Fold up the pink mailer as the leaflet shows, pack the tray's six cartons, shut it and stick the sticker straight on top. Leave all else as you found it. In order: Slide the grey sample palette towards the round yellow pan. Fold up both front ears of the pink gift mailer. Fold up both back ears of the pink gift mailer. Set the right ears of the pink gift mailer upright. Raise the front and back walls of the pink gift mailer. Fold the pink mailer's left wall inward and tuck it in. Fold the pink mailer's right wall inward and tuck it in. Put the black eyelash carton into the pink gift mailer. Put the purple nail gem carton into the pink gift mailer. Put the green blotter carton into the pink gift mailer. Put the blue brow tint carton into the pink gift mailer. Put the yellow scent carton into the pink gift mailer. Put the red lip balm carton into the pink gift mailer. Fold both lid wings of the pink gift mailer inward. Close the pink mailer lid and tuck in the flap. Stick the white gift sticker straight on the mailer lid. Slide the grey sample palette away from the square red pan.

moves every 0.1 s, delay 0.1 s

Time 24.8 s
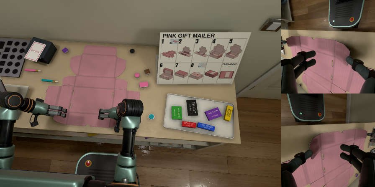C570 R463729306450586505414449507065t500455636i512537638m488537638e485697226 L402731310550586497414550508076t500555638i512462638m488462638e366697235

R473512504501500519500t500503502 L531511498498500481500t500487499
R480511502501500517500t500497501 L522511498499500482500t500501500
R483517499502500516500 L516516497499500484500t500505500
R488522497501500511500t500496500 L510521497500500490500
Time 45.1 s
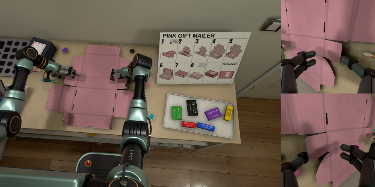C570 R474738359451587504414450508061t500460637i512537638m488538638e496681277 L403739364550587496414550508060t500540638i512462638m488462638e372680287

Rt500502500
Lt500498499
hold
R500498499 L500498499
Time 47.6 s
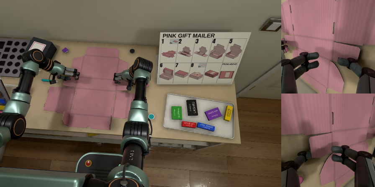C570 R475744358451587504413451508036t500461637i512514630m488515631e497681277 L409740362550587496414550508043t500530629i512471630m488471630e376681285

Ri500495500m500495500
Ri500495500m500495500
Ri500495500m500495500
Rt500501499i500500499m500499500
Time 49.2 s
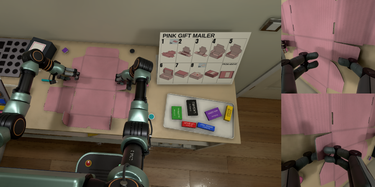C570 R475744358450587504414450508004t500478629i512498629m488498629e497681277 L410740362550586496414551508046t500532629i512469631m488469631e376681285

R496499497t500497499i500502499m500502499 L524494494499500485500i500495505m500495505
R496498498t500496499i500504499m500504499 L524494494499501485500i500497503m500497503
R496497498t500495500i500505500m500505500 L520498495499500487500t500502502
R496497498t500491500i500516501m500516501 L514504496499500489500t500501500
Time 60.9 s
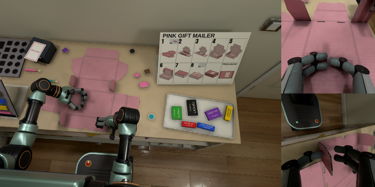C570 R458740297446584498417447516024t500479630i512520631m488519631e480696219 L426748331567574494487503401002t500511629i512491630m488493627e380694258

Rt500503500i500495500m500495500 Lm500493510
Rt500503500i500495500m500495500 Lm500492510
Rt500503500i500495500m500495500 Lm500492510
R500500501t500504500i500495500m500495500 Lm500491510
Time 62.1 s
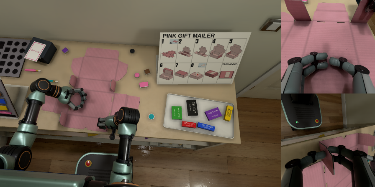C570 R458740297446584498417447516004t500486629i512507630m488507630e481696219 L426748331566574494487503401003t500511629i512491630m488492629e380694257

R501490516t500509496m500494497 Lm500486511
R502488525i500494497 Lm500486511
R503489530m500493496 Lm500486511
R503494533 Lm500486511
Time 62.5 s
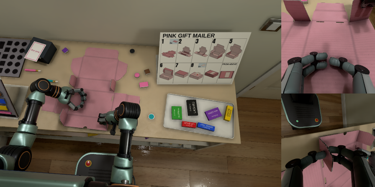C570 R459736303447584498416448517003t500487629i512508630m488507632e482697225 L426748331566575494487503401004t500511629i512491630m488491630e380694257

R502501534
R502507533501501500500
R502513531t500506498i500493496m500492493
R502517528
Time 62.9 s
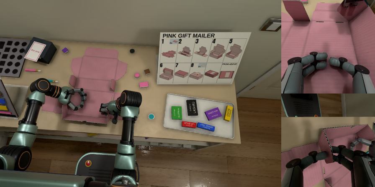C570 R460737315447585498416448517001t500490626i512508631m488508633e485697237 L426748331566575494487503401004t500511629i512491630m488490630e380694257

R502521524t500503501m500491492 Lm500486511
R501518517
R500511509
R500504505t500502503i500491495m500490492
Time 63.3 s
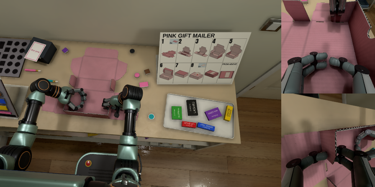C570 R461744322446584498417447517001t500491625i512509631m488508632e487695245 L426748331566575494487503401004t500511629i512491630m488490630e380694257

hold
Lm500487511
R500501502500500500500
Rt500501504m500489491
hold
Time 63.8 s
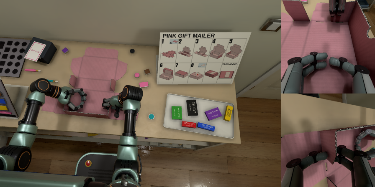C570 R462743322447585498416448516001t500490625i512509631m488508632e487696244 L426748331566574494487503401004t500511629i512491630m488490630e380694257

hold
R500500501500500500500
hold
hold
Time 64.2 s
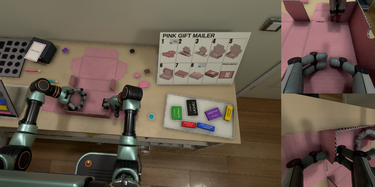C570 R462743322447585498416448516001t500490626i512509631m488508632e487696244 L426748331566574494487503401004t500511629i512491630m488491630e380694257

hold
R500500501500500500500i500491493m500489490
Lm500485511
hold
hold
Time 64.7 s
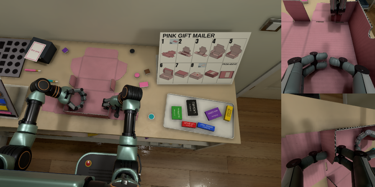C570 R462743322448585498416449516002t500490627i512508631m488508631e487696244 L426748331566574494487503401004t500511629i512491630m488491630e380694257

Rt500502502i500492495m500491493
Rt500501501i500497498m500496497
Rt500499500i500501500m500501500
Rt500498500i500502500m500502500
Rt500496501i500503500m500503500 Lm500484511
Rt500495501i500504500m500504500
Rt500489501i500512499m500513499
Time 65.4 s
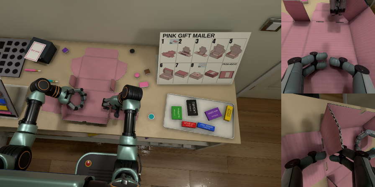C570 R462743322447585498416448516007t500487627i512511631m488510632e487696244 L426748331566574494487503401003t500511629i512491630m488491630e380694257

Rt500492501m500511499
Rt500494502
Ri500503500
hold
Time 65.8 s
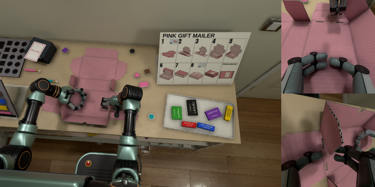C570 R462743322447585498416448516026t500478629i512522630m488521631e487696244 L426748331566574494487503401004t500511629i512491630m488491630e380694257

hold
R500499501
R500485506503500500500 Lm500483511
R500470513507500500500
R501467523509500499500
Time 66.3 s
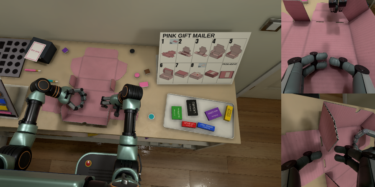C570 R462739324447585501416448515028t500477629i512522631m488522631e487696244 L426748331566575494487503401004t500511629i512491630m488491630e380694257

R503474533508500499500
R505485541506500499500
R506494545505500499500 Lm500484511
R505499548505500500500
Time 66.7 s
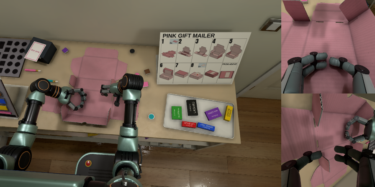C570 R463729338449585510415448509028t500477629i512522631m488522631e488694252 L426748331566574494487503401004t500511629i512491630m488490630e380694257

R504501546505501500500
R503509534504501499500
R502518519
R501523508501500500500
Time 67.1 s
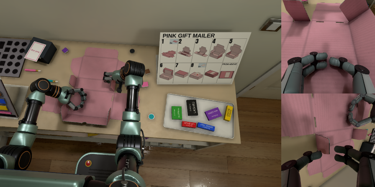C570 R465732355449585515415448506028t500477629i512522631m488522631e490688266 L426748331566575494487503401004t500511629i512491630m488491630e380694257

R500522503
R499515501
hold
R500501500
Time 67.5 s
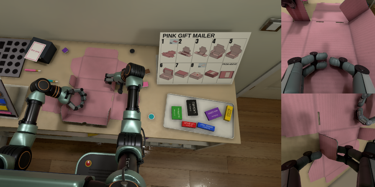C570 R465739356449584516415447506028t500477629i512522631m488522631e491687268 L426748331566575494487503401004t500511629i512491630m488491630e380694257

hold
hold
Lm500483511
hold
R500501501
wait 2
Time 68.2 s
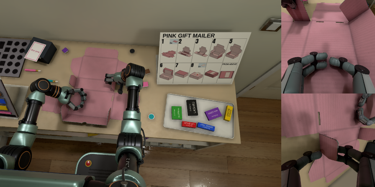C570 R465739356449584516415447506028t500477629i512522631m488522631e491687268 L426748331566574494487503401004t500511629i512491630m488491630e380694257

hold
Rt500507500i500495500m500495500
Lm500482511
Ri500495500m500495500
Ri500495500m500495500
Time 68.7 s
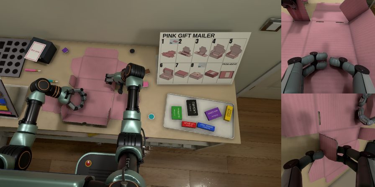C570 R465740356449584516415447506018t500483629i512518631m488518631e491687268 L426748331566574494487503401004t500511629i512491630m488491630e380694257

Rt500502500i500495500m500495500
Ri500495500m500495500
Rt500503500i500495500m500495500
Rt500503500i500495500m500495500
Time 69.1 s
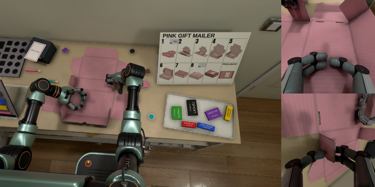C570 R465739356449584516415447506011t500485630i512513631m488513631e491687268 L426748331566574494487503401004t500511629i512491630m488490630e380694257

Rt500504500i500495500m500495500
Rt500504500i500495500m500495500
Rt500499500i500499500m500499500
Rt500502498i500498498m500497498
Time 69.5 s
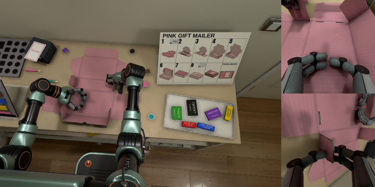C570 R465739356449584516415448506004t500488630i512509631m488509632e491687268 L426748331566575494487503401004t500511629i512491630m488490630e380694257

Rt500506495i500495496m500495496
Rt500508495i500494496m500494496
R499498496503500500500
R497492487509500499500t500508496i500494497m500494497
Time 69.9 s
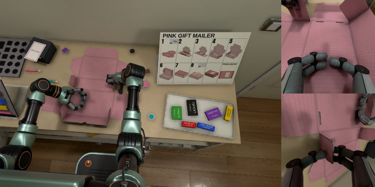C570 R466740356449585516415448506003t500488629i512508630m488508630e491687268 L426748331566575494487503401004t500511629i512491630m488491630e380694257

R495488477513500499500 Lm500482512
R494490472514500499500
R494494471514500499500t500509495
R494500470514500499500
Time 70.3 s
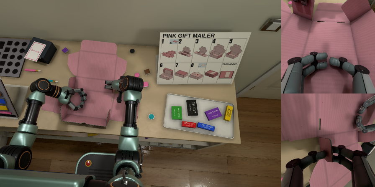C570 R465736348452581532413450496003t500488629i512508631m488508631e488694252 L426748331566575493487503401003t500511629i512491630m488492629e380694257

R495506470514500499500
R495512471513499499500
R496517473513499499500
R497521476514500499500t500507497i500493494m500493496 Lm500480512
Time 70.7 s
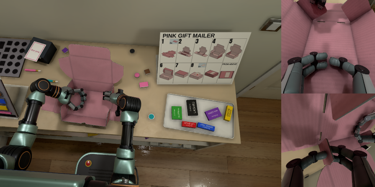C570 R463738337453574548412454485002t500489628i512508632m488509631e484697232 L426748331566575494487503401003t500511629i512491630m488491629e380694257

R498520481512500499500
R498512489
R499505496
hold
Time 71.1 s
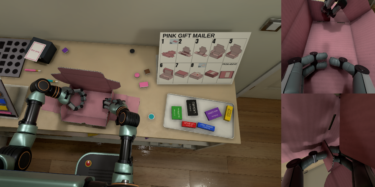C570 R463743331455567559411459479002t500489628i512508632m488509631e482696219 L426748330566574494487503401003t500511629i512491630m488491629e380694257

hold
hold
R500500501500500500500t500506498i500492493m500492496
hold
hold
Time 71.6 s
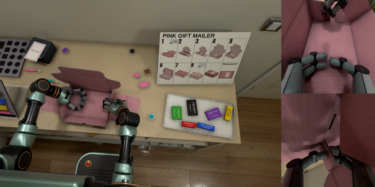C570 R463742332455567559411459479002t500489628i512508632m488509631e482696219 L426748330566575494487503401003t500511629i512491630m488491630e380694257

hold
R500500501500500500500
hold
hold
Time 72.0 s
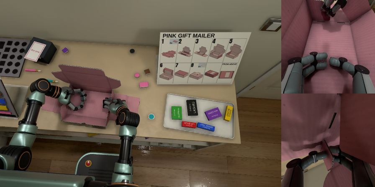C570 R463742332455567559411460479002t500489628i512508631m488509631e482696219 L426748330566575493487503401003t500511629i512491630m488491630e380694257

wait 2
Rt500503499i500495496m500495497
Rt500501500i500499500m500499500
Rt500499500i500501500m500501500
Rt500497500i500503500m500503500
Rt500495500i500504499m500504499
Rt500492500i500509499m500508499
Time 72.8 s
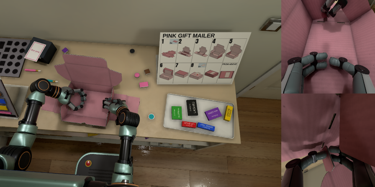C570 R463742331455567559411459479006t500487628i512510632m488511631e482696219 L426748330566574494487503401003t500511629i512491630m488491630e380694257

Rt500491501i500512500m500511500
Ri500509500
Rm500505500
hold
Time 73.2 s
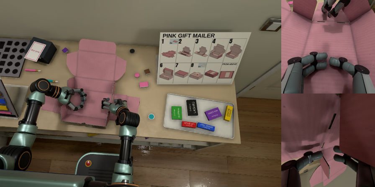C570 R463742331455567559411459479025t500478629i512521631m488521631e482696219 L426748330566574494487503401003t500511629i512491630m488491630e380694257

Ri500501499
hold
R502493499494500502500
R508476493485499505500
R513466492479501507500
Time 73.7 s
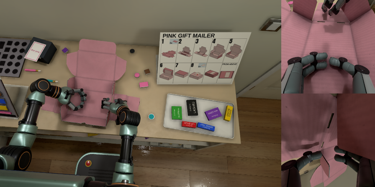C570 R464740331453569555412456481027t500477629i512522630m488522631e483696219 L426748330566574494487503401004t500511629i512491630m488491630e380694257

R515472496477506508500
R514483502476511509500
R511493506477514510500
R510498507477515510500
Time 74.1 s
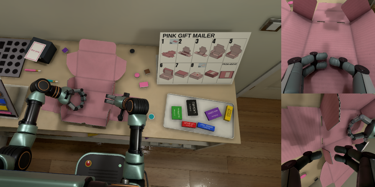C570 R470729329449578536418443508027t500477629i512522630m488522631e493697228 L426748330566575494487503401004t500511629i512491630m488491630e380694257

R510500507478515510500
R510500508478515509500
R509501508478515509500
R509501507478515509500
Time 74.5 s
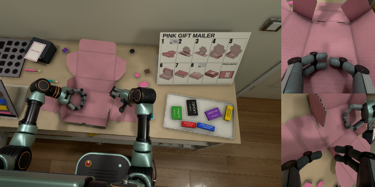C570 R474729331444580522433440544027t500477629i512522630m488522631e501696239 L426748330566575494487503401004t500511629i512491630m488491630e380694257

R509500507478516510500
R509500507479516510500
R509500507479515509500
R509500507478515509500
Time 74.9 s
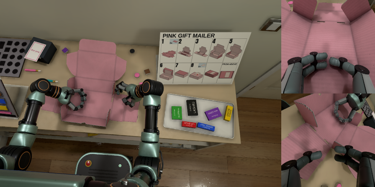C570 R478730333436576511455451575027t500477629i512522630m488522631e507693247 L426748330566575494487503401004t500511629i512491630m488491630e380694257

R509501507478515509500
R509502506479516509500 Lm500481512
R509501506479516509500
R509501506479515509500
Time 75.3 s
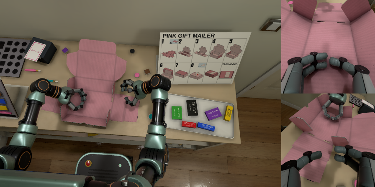C570 R481730335427569504481475595027t500477629i512522630m488522631e512690254 L426748330566575494487503401003t500511629i512491630m488491630e380694257

R509501506479515509500
R509502506478516509500
R510502506479516509500
R508501505483512508500
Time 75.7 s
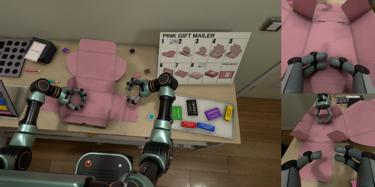C570 R485730337419559501505505600027t500477629i512522630m488522631e516687259 L426748330566575494487503401003t500511629i512491630m488491629e380694257

R504501503491506504500
hold
hold
R499500500500500500500
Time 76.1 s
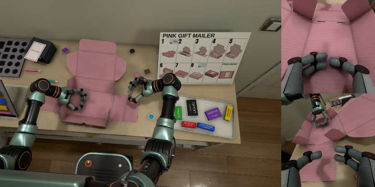C570 R487730338416554501513518598027t500477629i512522630m488522631e518685262 L426748330566575494487503401003t500511629i512491630m488491629e380694257

hold
hold
Rt500497502i500502502m500503502
Rt500481510i500519511m500519510
Rt500453510i500549512m500549512
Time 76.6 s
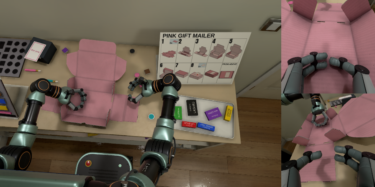C570 R487730338416554501513518598028t500477629i512522631m488522631e518685261 L426748330566575494487503401003t500511629i512491630m488491629e380694257

Rt500436500i500568500m500567500
Rt500440487i500559489m500559489
hold
Rt500483490i500516490m500516490
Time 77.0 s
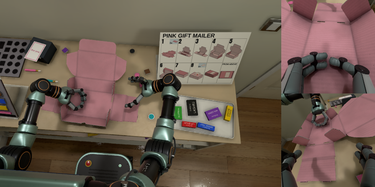C570 R487730338416554501513518598126t500415636i512586639m488586639e518685261 L426748330566575494487503401003t500511629i512491630m488491629e380694257

Rm500507495
hold
R495507502t500499499
R487521503
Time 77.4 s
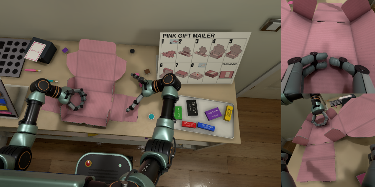C570 R487730338416554501513517598126t500398626i512602629m488602629e518685261 L426748330566575494487503401003t500511629i512491630m488491629e380694257

R480528504
R475525505
R472517505501499500500
R472509504502498500500
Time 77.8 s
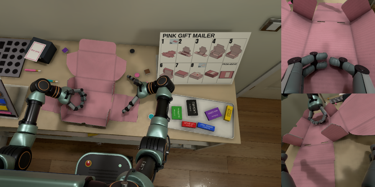C570 R480740339416554501512518598126t500398626i512602629m488603628e512686265 L426748330566575494487503401003t500511629i512491630m488491629e380694257

R473505502503496500500
R473505498506493501500 Lm500480512
R477506492509492504500
R482505484509492507500
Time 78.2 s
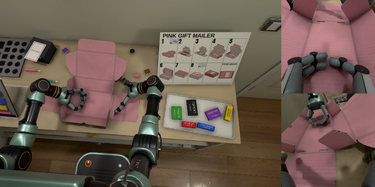C570 R468743339415553499506512599126t500398626i512602629m488603628e505686267 L426748330566575494487503401003t500511629i512491630m488491629e380694257

R489503478508493509500
R494501475508494510500
R497502474509496510500
R498504473511497508500
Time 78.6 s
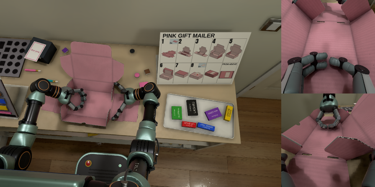C570 R462744331409542496496499600126t500398626i512603628m488603628e503690261 L426748330566575494487503401003t500511629i512491630m488491629e380694257

R496505478510500506500
R492504488505506504500
R489502496501512503500
R488501498500514503500
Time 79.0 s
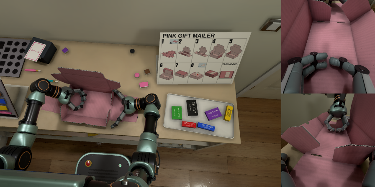C570 R461745323406534503498485599126t500398625i512604627m488602628e504693250 L426748330566575493487503401003t500511629i512491630m488491629e380694257

R490501498500511502500i500498502
Ri500497502
Ri500496503
R498501499500500500500
